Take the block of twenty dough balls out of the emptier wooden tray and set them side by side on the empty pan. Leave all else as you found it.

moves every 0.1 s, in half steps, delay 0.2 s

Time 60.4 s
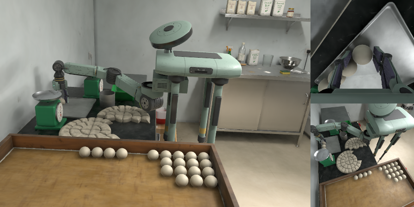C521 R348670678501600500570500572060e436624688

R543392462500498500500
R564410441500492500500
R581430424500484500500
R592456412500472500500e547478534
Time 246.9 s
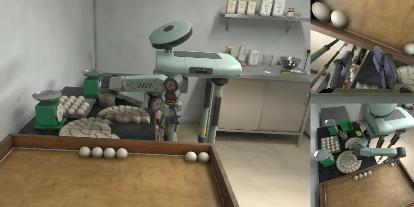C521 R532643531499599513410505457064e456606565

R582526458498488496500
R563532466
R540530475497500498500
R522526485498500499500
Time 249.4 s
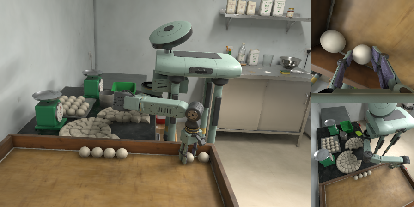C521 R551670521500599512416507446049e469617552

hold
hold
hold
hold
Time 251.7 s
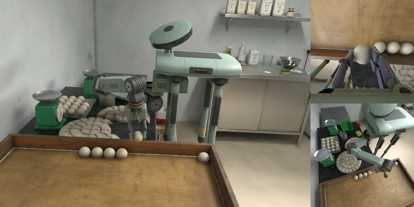C521 R484643519507599510400507506045e432609589

R392498583502550501500
R396498586502550501500
R394498589502552501500e473508624
R395498591502550501500
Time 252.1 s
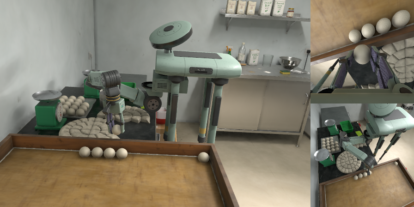C521 R460643535511599506409507541045e422609616

R397498592503552500500
R404500592503550500500
R410500597500550500500
R413500604500550500500
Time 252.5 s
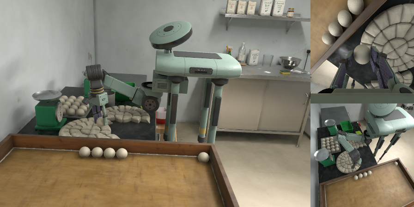C521 R438643555512599502431507572045e420611641

R414500613502552501500
R424502613503550500500e532514604
R432504615502550501500
R438504617502550501500e561488604
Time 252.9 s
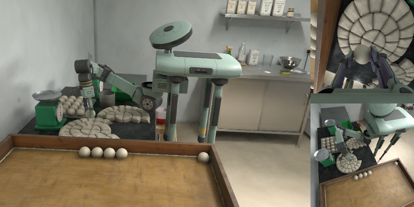C521 R421643577512599497461507592045e426614666

R446502623502550501500e573478601
R452500628503550500500
R454500632500550500500
R457498629500550500500
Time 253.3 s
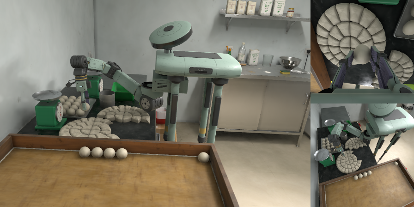C521 R409644602510599493497507600045e440613687

R461498633502550501500
R466500634503550500500
R470500635501550498500
R474500630500550500500
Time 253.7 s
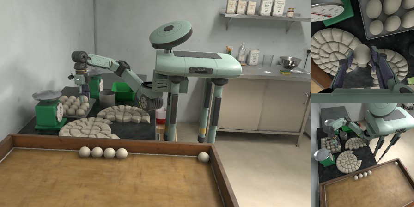C521 R401644630507599490533507594045e455614701

R476500631502544501500e571484533
R478504628503536500500e563482524
R482516616503524500500
R484530607502516501500
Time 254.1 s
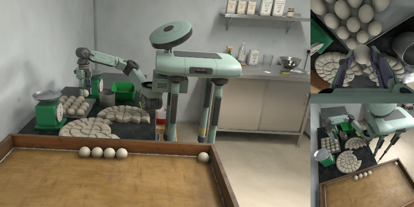C521 R396644658504599488562507578045e468613708

R485544593
R487554574502502501500
R491564544
R495568516e512508507
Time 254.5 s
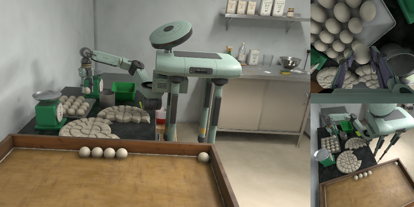C521 R393651679503599487570507571045e474618712

R497562498e510498503
R499556492
R499546492500500500500
R499538492
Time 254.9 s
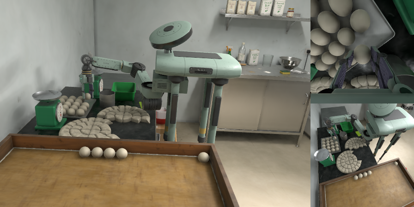C521 R392664683503599488570507571045e476621714

R498528493
R498518493500500500516
R500508497
R501506498
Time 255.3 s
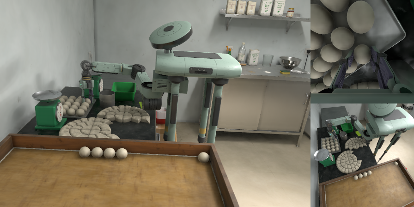C521 R391672681503599488570507571045e475624714

hold
hold
hold
R498466499
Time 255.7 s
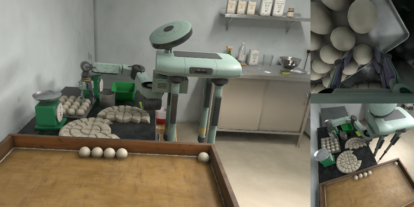C521 R391672681503599488570507571059e475624714

R498426496
R507396478
R523394457500498500500
R540406430499492502500
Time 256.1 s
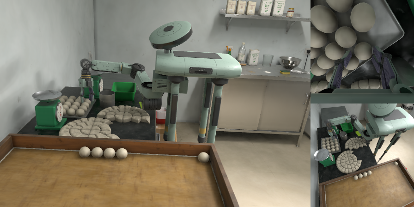C521 R391662680503599488570507571060e475618712

R555428408499484502500
R563458394500474503500
R564480390500462503500
R566492384501452506500
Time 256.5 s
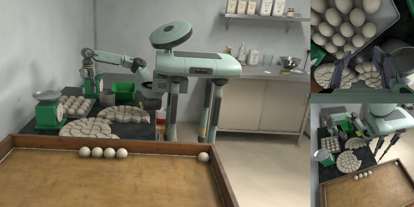C521 R400645665502599488564507576061e477609709

R567498382501446506500e472502490
R569502381503444505500
R563504384505444504500
R561502380505442504500
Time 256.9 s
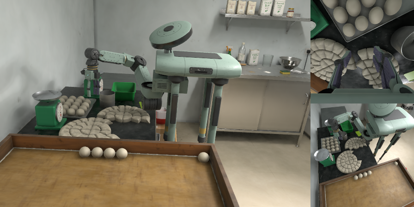C521 R414643641501600491534508594061e473607707

R560502379505442504500
R560502382503446502500e417488440
R565504378503444502500e397502424
R565502378504444501500e397500411
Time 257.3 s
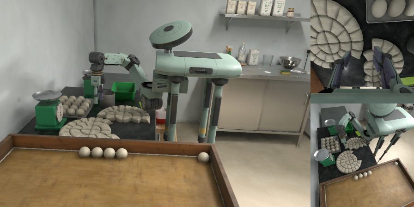C521 R426643616500600497495503600061e458603697

R567500382503444500500e397506395
R573498385501442498500e406504383
R576500391500444500511e429492383
R587500400500444500500e432504373
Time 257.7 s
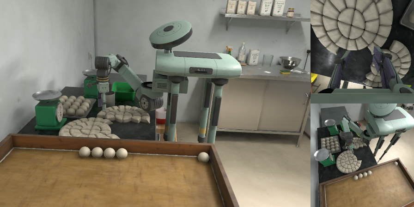C521 R440643591500600500456500590061e437603676

R596498408500444497500e440510369
R604498419499444494500e461500372
R615498428502444494500e471500362
R624500437502444494500e478510353
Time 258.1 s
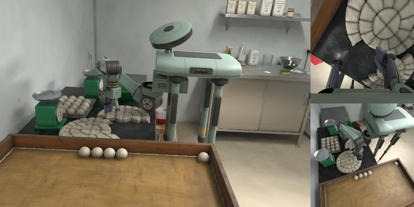C521 R457643571500600502424499565072e426602649

R624502443501444493500e495506358
R625502445501442493500e508508354
R625500445501444493500e519520344
R626504444499444492500e536520345
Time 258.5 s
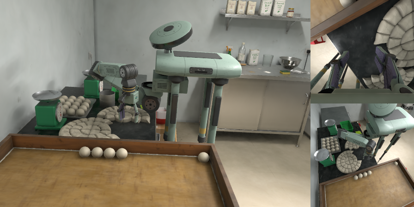C521 R482643558503600504405501530072e425602619

R623504444500446490500e552508363
R623502444499444492500e565502373
R623498444499444492500e575504379
R623498441497444490500
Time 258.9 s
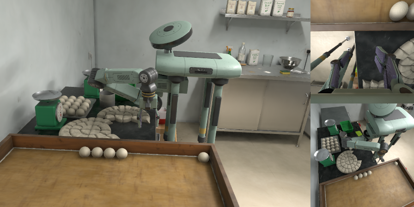C521 R508643547506600507401506491072e434604589

R622500439497446490500
R624504440496448492500
R623508441495454493500
R616514446495466496500
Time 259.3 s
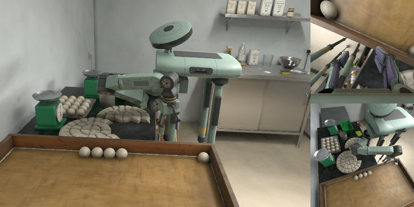C521 R533643534508599509412511453072e454606567

R605522451495478496500
R586528459497488498500
R566532465
R540530475
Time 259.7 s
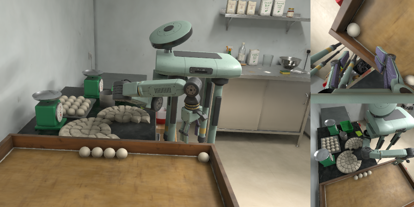C521 R556646524508599510426512434072e474607554

R522528485
R509520492
R502512497
hold
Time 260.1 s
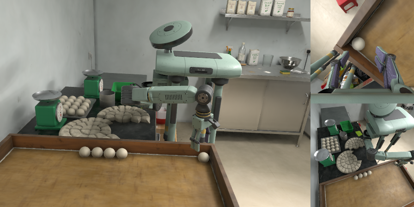C521 R564652520508599509426512433072e479610551

R498502499
hold
hold
R500532503e492522494
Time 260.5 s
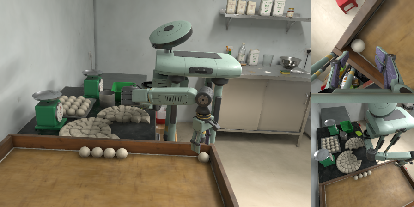C521 R564653519508599509426512434072e479610551

R502560504
R502564504
R502540501
R493520492
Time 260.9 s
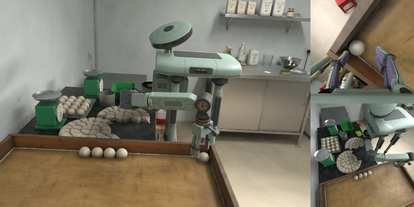C521 R564662520508599509426512434072e478615550

R482506481
R470502471
R468500472
R491500495
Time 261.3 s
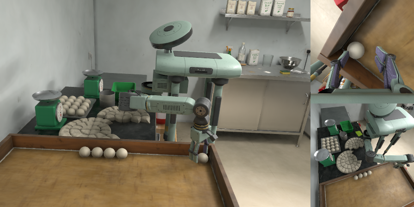C521 R561665517508599509426512434072e476617550

R518500522
R524506524
R513514513
R503526502
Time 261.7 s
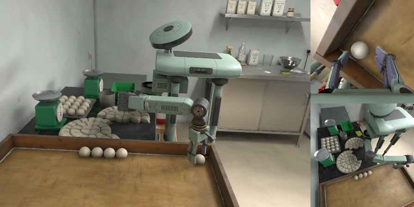C521 R562665518508599509426512433072e476617550

R502528501500500500472
R500520500
R500508500
hold
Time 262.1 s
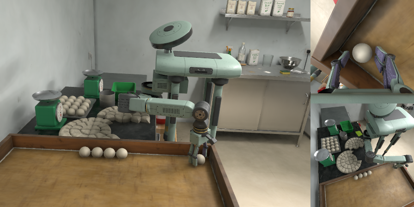C521 R563670519508599509426512433064e475619549

hold
hold
hold
hold
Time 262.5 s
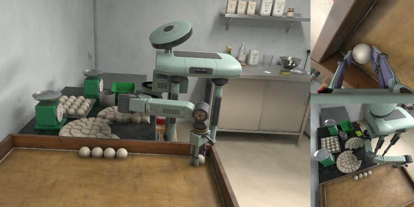C521 R563670519508599509426512434047e475619549

hold
hold
hold
hold
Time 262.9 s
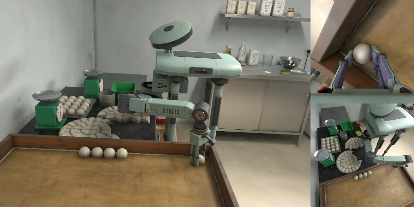C521 R563670519508599509426512434044e475619549

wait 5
R502472501
R502438501
R495404509
R484392523
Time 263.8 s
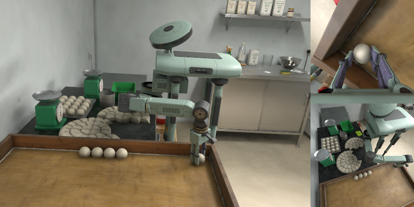C521 R563664519508599509426512434044e476616550

R458408553500504500500
R436434582500510500500
R421464600502518501500
R420482605505528504500e409500551
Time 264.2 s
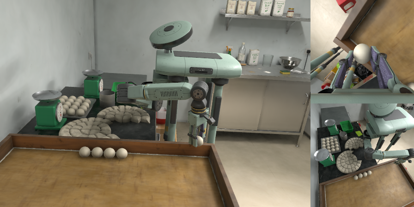C521 R555646529509599508424512436044e468606557

R418494604506538505500e412518547
R415500604506546505500e409508563
R410502605505552507500e408492588
R408500601504552508500e412488601
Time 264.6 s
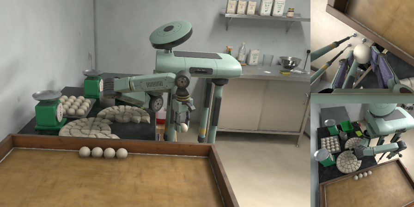C521 R538643551509599507410511458044e449606570

R395500578504554508500e412500611
R381500551502556507500e414514618
R371502518502552507500e424524619
R363502496502552507500e438516630
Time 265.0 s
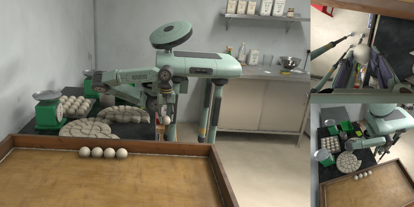C521 R518643567507600505400507494044e431606593

R367502481502548507500e454516616
R369500476499546507500e467522596
R368500480499548507500e475522593
R367500491498548506500e487508604
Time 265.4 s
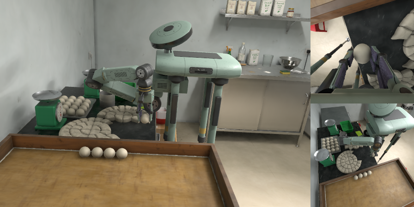C521 R490643565504600503404503529044e421611617

R367500517498552506500e496496627
R371502544498552506500e513486645
R378500567498554506500
R391498580499552504500e536498645
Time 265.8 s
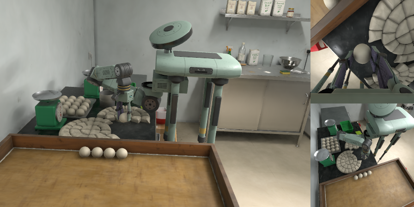C521 R463643569502600501421501561044e420612642

R400498594499552504500e550496646
R411498603500552503500e562498638
R419500612500554503500e580492637
R428502617502552501500e584498623
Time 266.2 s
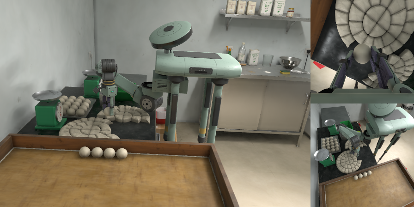C521 R443643587501600500448500586044e429612671

R435502624503552500500e591500610
R438502627503552500500e601494598
R439502623503552500500e595496580
R440502621504554498500e586498563
